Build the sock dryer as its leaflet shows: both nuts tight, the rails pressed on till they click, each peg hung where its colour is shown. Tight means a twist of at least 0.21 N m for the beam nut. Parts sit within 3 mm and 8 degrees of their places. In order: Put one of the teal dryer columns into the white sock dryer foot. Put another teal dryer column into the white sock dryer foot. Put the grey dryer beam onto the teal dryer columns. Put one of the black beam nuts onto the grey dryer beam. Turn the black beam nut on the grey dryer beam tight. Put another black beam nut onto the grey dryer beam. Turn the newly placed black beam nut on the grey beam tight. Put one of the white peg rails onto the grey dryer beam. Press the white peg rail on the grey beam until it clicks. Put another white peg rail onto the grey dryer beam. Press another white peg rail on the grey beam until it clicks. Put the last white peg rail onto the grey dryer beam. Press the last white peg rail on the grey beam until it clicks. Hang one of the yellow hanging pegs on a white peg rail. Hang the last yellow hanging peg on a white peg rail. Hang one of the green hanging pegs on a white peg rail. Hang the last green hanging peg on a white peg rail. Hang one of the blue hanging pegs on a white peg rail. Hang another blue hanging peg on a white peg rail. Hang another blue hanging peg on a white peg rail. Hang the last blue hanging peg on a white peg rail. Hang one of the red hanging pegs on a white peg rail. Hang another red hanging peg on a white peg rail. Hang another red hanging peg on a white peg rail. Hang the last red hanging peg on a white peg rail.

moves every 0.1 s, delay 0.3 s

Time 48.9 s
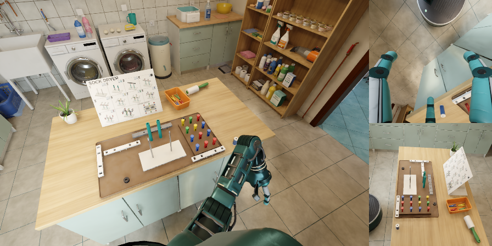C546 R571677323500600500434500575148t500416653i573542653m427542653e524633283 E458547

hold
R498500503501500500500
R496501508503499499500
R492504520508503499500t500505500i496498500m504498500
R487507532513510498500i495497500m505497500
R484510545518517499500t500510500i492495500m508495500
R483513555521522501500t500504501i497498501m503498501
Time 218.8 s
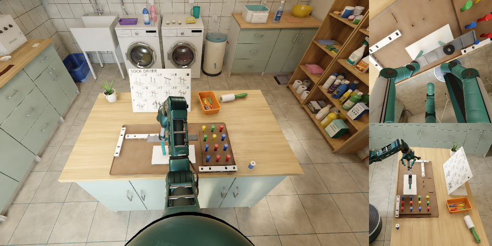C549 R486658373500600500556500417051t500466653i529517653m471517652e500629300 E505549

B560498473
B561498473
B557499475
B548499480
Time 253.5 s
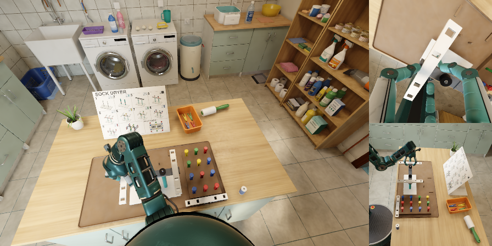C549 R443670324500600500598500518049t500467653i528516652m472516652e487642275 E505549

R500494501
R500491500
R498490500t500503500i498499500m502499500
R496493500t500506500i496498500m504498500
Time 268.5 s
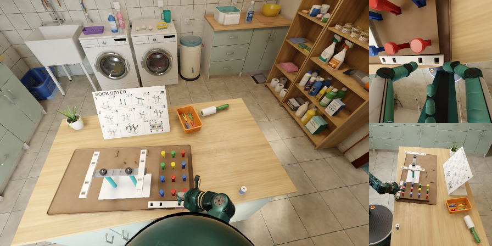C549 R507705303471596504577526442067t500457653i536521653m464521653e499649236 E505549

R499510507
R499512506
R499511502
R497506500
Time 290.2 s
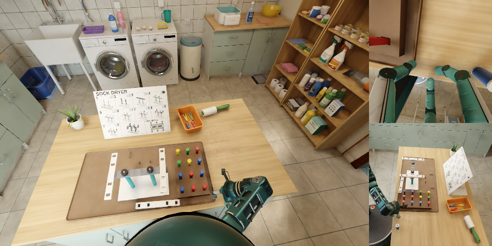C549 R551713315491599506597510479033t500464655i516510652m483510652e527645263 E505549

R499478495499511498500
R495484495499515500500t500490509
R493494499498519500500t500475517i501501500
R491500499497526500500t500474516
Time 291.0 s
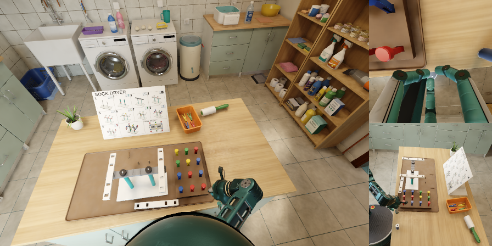C549 R543707312496600503582505443020t500484651i517510652m483510652e513649252 E505549

R493500496499537499500t500499500
R493500498499531499500
R495500499500522499500
R497500500500512499500
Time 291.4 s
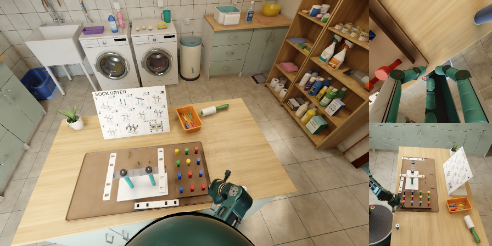C549 R540707311499600501539501408025t500479652i518510652m482510652e503650243 E505549

hold
hold
hold
R499507497503507500500t500499500i501501500m499501500
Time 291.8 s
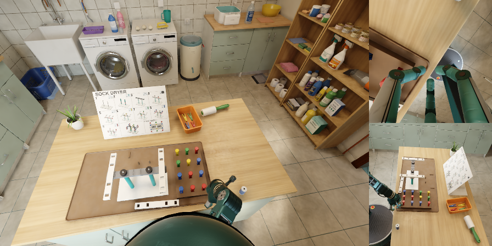C549 R538706310500600501513501401025t500479652i518510652m482511652e502650239 E505549

R497513496505513501500
R498516496504510501500
R500514499
R500510500
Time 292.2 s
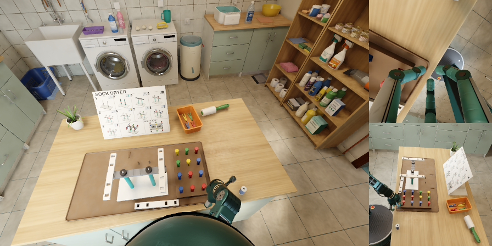C549 R538707310500600502509502400026t500479652i518511652m482511652e500650238 E505549

R500506501
R502504500
R505503499t500499500
R507502498
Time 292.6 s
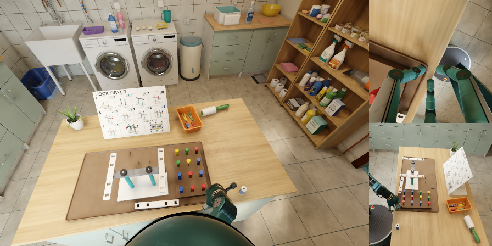C549 R538713309500600505500505400028t500478652i519511652m481511652e499649236 E505549

R509502499
R514502501t500499501
R521502501
R528502502
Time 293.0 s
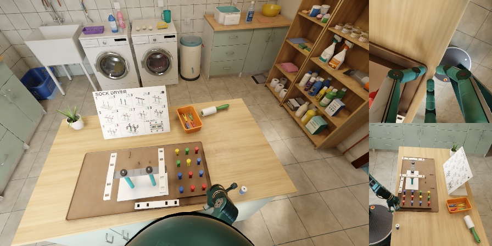C549 R539714309499600506500506400028t500478652i519511652m481511652e500650237 E505549

R537503503
R545503504
R551503504499504496500t500498502
R550503503
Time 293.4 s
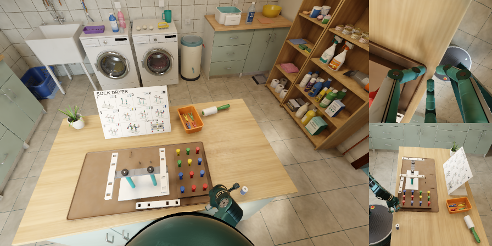C549 R543714309496600506503506400028t500478652i519511652m481511652e505650240 E505549

R548503503
R542503502t500499501
R536503502
hold
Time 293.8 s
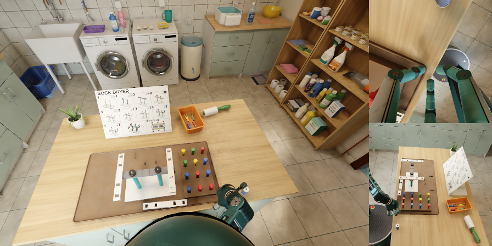C549 R553714310496600506504506400028t500477653i519511652m481511652e512650246 E505549

R523503501t500500501
R518503502
R512503502t500501501
R508502501
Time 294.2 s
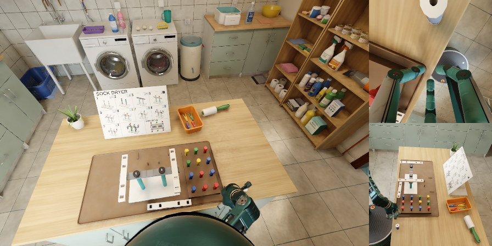C548 R555714310495600506504506400029t500477653i519511652m481511652e510650247 E505549

R505499501
R504495501t500499500
R503489501
R503484500
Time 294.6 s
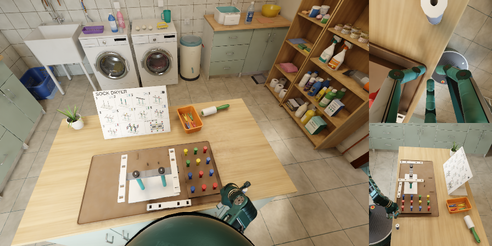C549 R553713310498600506502506400028t500478653i519511652m481511652e508650245 E505549

R502482499
R500488498t500500499
R500496499500500500500
hold
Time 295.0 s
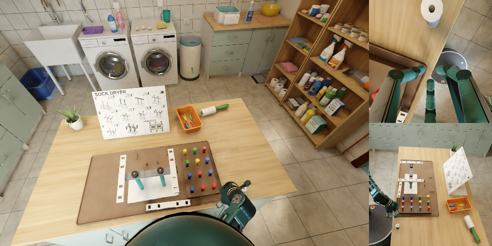C549 R553709310499600505500505400028t500477653i519511652m481511652e505650244 E505549

R500500500
hold
hold
hold
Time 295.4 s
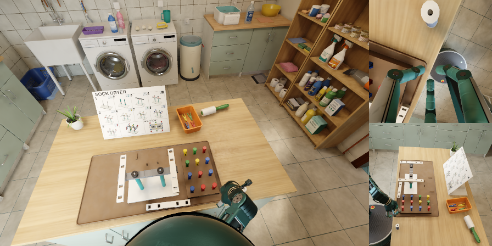C549 R553707310500600505500505400028t500477652i519511652m481511652e505650244 E505549

hold
hold
hold
R500500499
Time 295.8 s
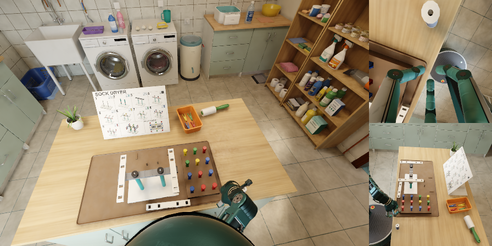C549 R553707310500600505500505400028t500477652i519511652m481511652e505650244 E505549

R495500495500496499500
R488500490501490498500
R477502484501480497500
R467503479500472496500
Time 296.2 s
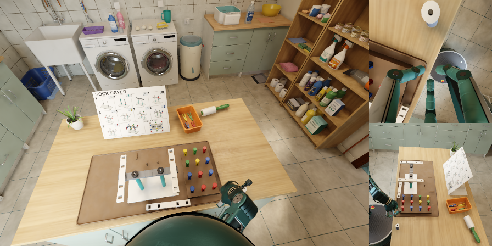C549 R553707310500600505500505400028t500477652i519511652m481511652e505650244 E505549

R458504478498466495500
R453505479496463494500
R452506483494462494500
R454506486492462495500t500498500i502501500m498501500
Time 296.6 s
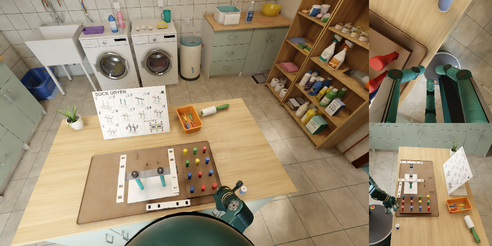C549 R544707304502600506526505404028t500477652i519511652m481511652e499650238 E505549

R454504488492462496500
R452501488492462496500t500497500i503502500m497502500
R449500490494463495500t500496500i504502500m496502500
R448499493496465496500t500497500
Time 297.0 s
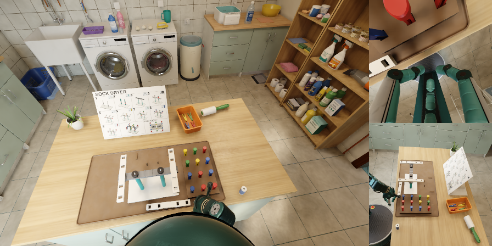C549 R522709296510599501577493436030t500476652i520512652m480512652e495648227 E505549

R449495499498466498500t500495500i505503500m495503500
R451490505500466501500t500497500i503502500m497501500
R454488511501465505500t500495500i505503500m495503500
R456489515500466507500
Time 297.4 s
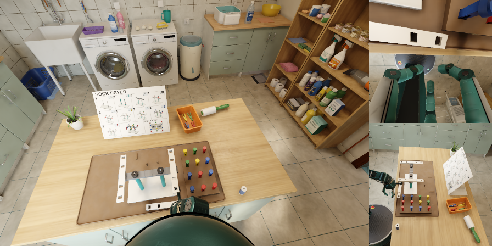C549 R501709292518598501597483485039t500472652i524514652m476514652e504648224 E505549

R459493521497468508500
R463499524493471508500
R472502520492479507500
R482503514494487505500
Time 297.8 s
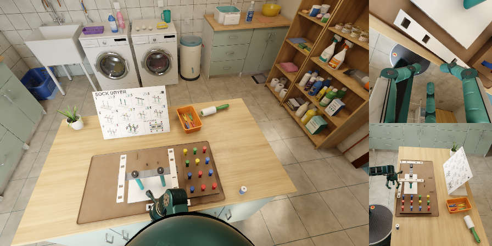C549 R482705297510599509593488534050t500467652i529517652m471517652e506650236 E505549

R492502506496494503500
hold
hold
R500500500
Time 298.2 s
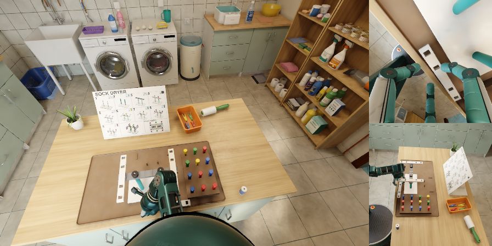C549 R472706303501600502582498558051t500467652i529517652m471517653e503650248 E505549

R500501501
R499506504499500500500
R499511505498500499500
R500513504
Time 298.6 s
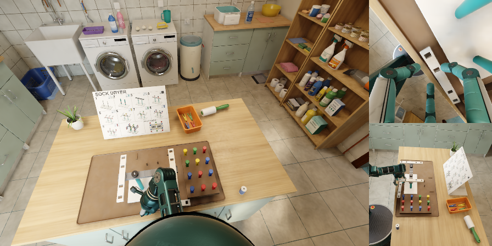C549 R471706304500600500581500559051t500467652i529517652m471517653e502650250 E505549

R500513501499500500500
R500510500
R500506499
hold
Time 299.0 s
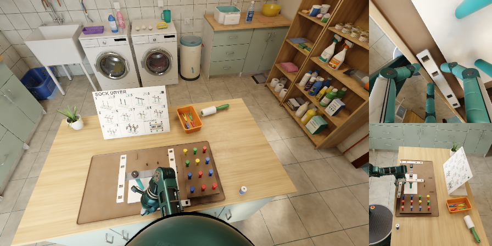C549 R471710305501600498581501559051t500467652i529517652m471517653e502649252 E505549

hold
Rt500502501i498499500m502499501
Rt500507500i493496500m506496500
Rt500511500i490494500m510494500
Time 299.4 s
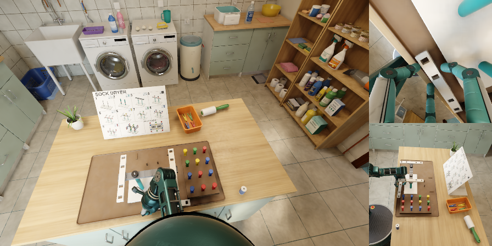C549 R471712305500600498581501559051t500467652i529517652m471517652e502649253 E505549

R500500500t500508500i494496500m508496500
R500497501t500503499i496497498m504498499
R500491500502500500500t500505497i492495496m506497497
R500485499503500500500
R500488498t500506498i490494496m507496497
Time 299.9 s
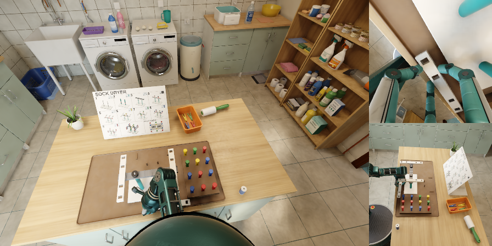C549 R471712305500600497581501559036t500474653i524514653m478513653e502649253 E505549

hold
hold
hold
hold
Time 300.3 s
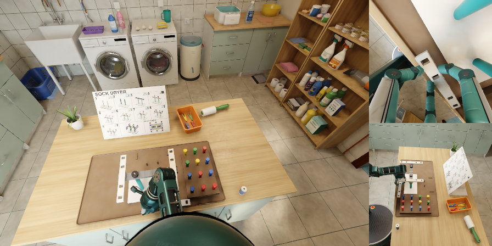C549 R471707305500600500581500559033t500477651i523513652m479512651e502650251 E505549

hold
R499495500500502500500
R498490500500505500500
R498486500501507500500
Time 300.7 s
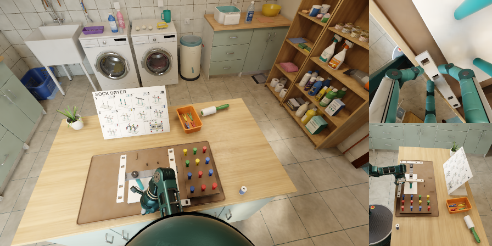C549 R471707304500600500581500559032t500477651i523513652m480512651e502650251 E505549

R498485501501508500500
R499490501
R500496500500502500500m505498498
hold
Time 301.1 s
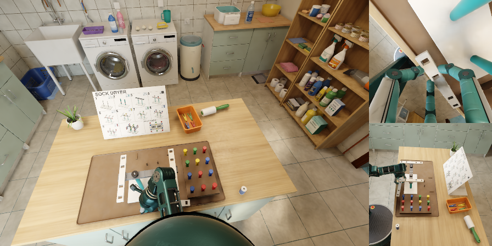C549 R471704305500600500584500554032t500477651i523513652m480512651e502650250 E505549

R500500500m506498498
R500499500m506498498
R499493501501503501500m506498498
R499485502501508501500m506499498
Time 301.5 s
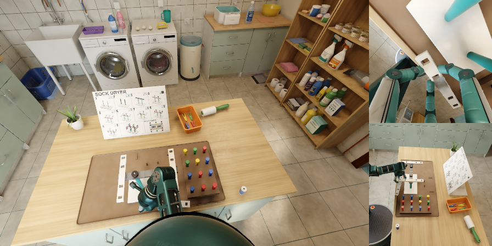C549 R470701305500600501587499550032t500477651i523513652m480512651e503650250 E505549

R498472503501515501500m506499498
R496461504501521501500m506499498
R495454505501524502500m506499498
R495452508501526502500m506499498
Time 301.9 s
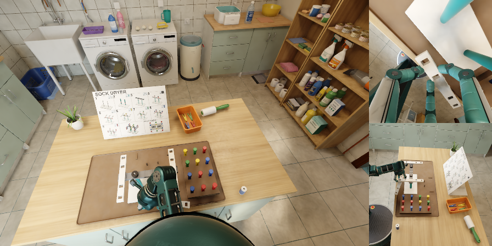C549 R470695306499600502592500540032t500477651i523513652m480512651e503650249 E505549

R495452514501527502500m506499498
R494454522499528501500m506499498
R491464533496530498500m506499498
R489475543493533495500m506499498
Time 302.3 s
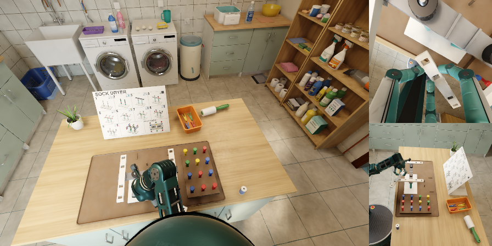C549 R468675309497600505600502504032t500477651i523513652m480512651e502650252 E505549

R487488548492534492500t500503499m506500498
R487497549493534491500m506500498
R488504547495532491500m506500498
R490507543497529492500m506500499
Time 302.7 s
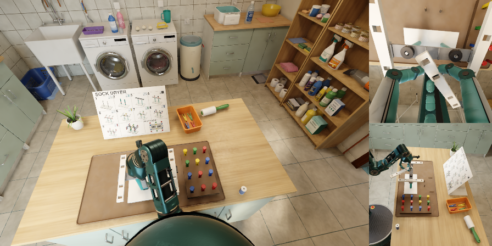C549 R465664323502600498593497464032t500477651i523513652m480512651e497647265 E505549

R494507531498522493500m506500499
R497505518500514495500m506500499
R499503508501506498500m506500498
Rm506500498
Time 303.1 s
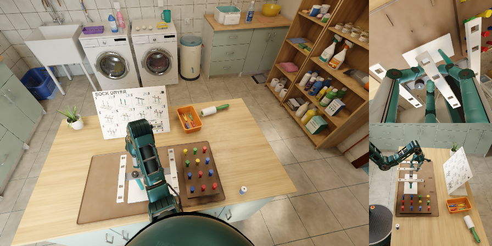C549 R460666342512598485566481427032t500477651i523513652m480512652e487637284 E505549

R501501499m506500498
Rm506500498
Rm506500498
Rm506500498
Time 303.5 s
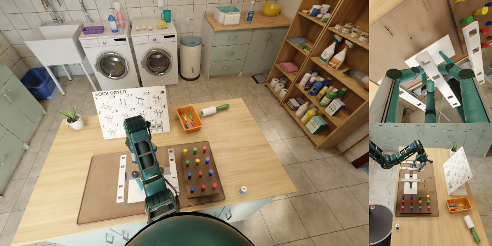C549 R460666344513598485561481423032t500477651i523513652m480512652e486636286 E505549

R500502500499500500500m506501498
R500505500498501500500m506501498
R500507501498501500500m506501498
R500507501m506501499
R500505500m506501499
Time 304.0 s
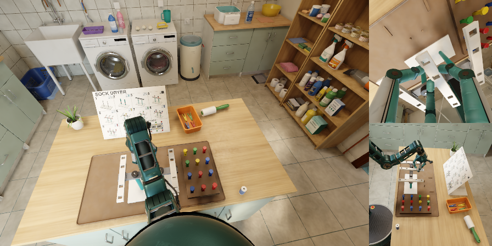C549 R460667344513598485561480423032t500477651i523513652m480512652e486637285 E505549

R501503498m506501499
R502501497m506501498
R502500496501500500500t500502500m506501498
R501500497503500500500m506501498
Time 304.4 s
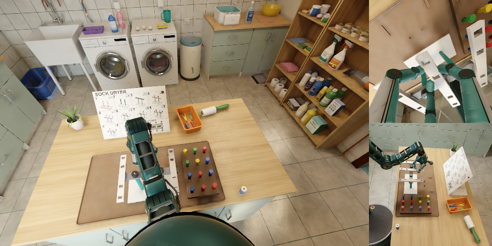C549 R460670344513598483561479423032t500477651i523513652m480512652e486637285 E505549

R500500498506500501500m506501498
R500499499507500501500m506501498
R499499500m506501498
R498500500501500501500m505501498
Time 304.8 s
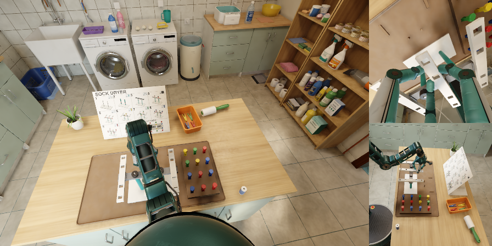C549 R460670343512598486561482423032t500477652i523513652m480512652e487639282 E505549

R497501501t500504498m505497497
R499501501499500504500
R501501501498500508500
R502501501499500509500
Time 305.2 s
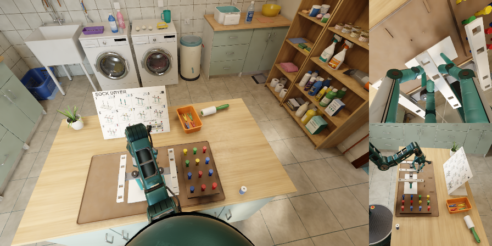C549 R460670343511599491561487422032t500477652i523513652m480512651e488640281 E505549

hold
R501500500
hold
hold
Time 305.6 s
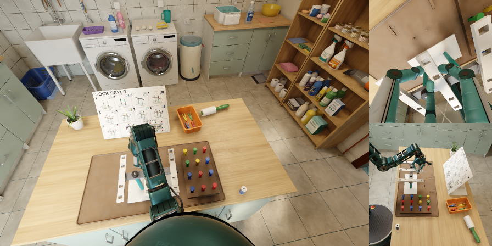C549 R460670343502599490562491422031t500478651i523514653m481511650e490640280 E505549

R500495501
R500490501
R500487501
R500488501
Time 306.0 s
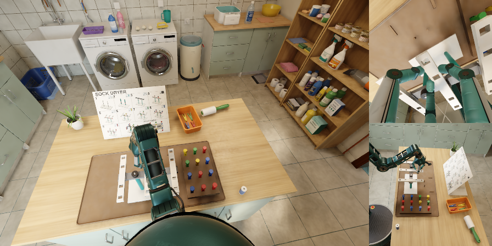C549 R460671343501599490562491422031t500478651i523514653m481511650e491641280 E505549

R500493501
hold
hold
R500500499
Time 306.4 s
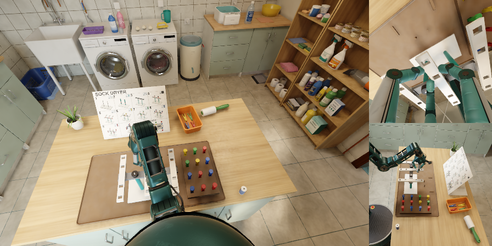C549 R460666343501600490562491422031t500478651i524514653m481511650e490639282 E505549

R500500500499500499500
R499504502494501493500
R498507504490501488500
R498507503492501491500
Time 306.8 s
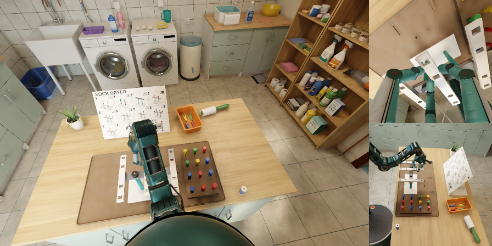C549 R460666343501599490562491422031t500478651i524514653m481511650e490639282 E505549

R499506501
R501506499
R502505498
R502503498
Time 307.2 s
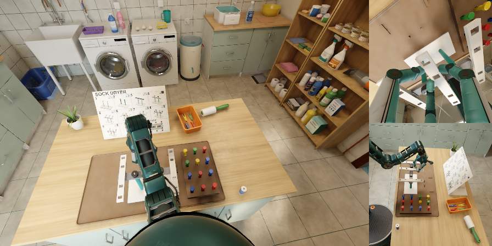C549 R460668344512597480559477423031t500478651i524514653m481511650e486636287 E505549

R501502498
R500502498501500500500
R500501498502500500500
R501499498505500500500
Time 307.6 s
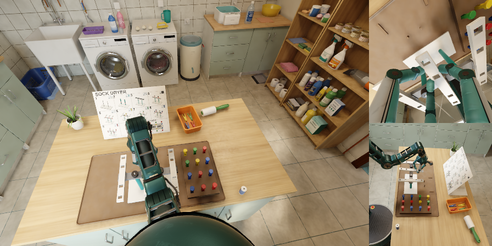C549 R460670344512597480559477423031t500478651i524514653m481511650e486636286 E505549

R501498498507500501500
R499499499505500501500
R498500501
R497501501
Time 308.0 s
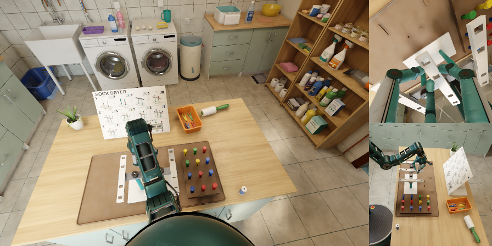C549 R460670343512598485559481422031t500478651i524514653m481511650e487639282 E505549

R498501500500499502500
R500500500499500506500
R503499501499500509500
R503500501499500507500
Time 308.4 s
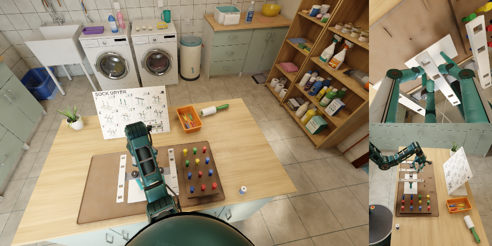C549 R459670343511599488559484421031t500478651i524514653m481511650e487639282 E505549

hold
hold
hold
hold
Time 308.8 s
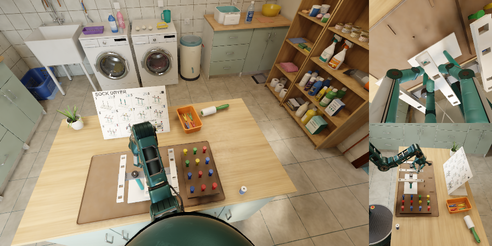C549 R460670343502599487561488422031t500478651i524514653m482511650e490640281 E505549

R500499500i490494496m503498499
R500498500501500501500t500501500i493496497m501500500
R499496499507500501500t500495501i499499499m496503502
R499493498513500501500t500492501i502501499m492504502
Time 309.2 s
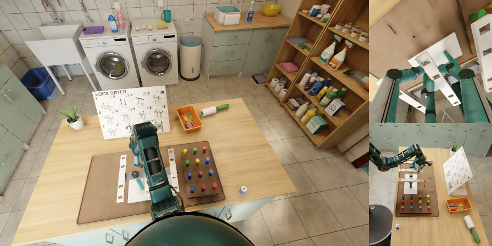C549 R460670343502599487561488422031t500478651i524514653m482511650e490640281 E505549

R501490493511500501500t500491501i503501500m492505502
R504490486t500501501i501500500m501500501
R507493478
R508496473
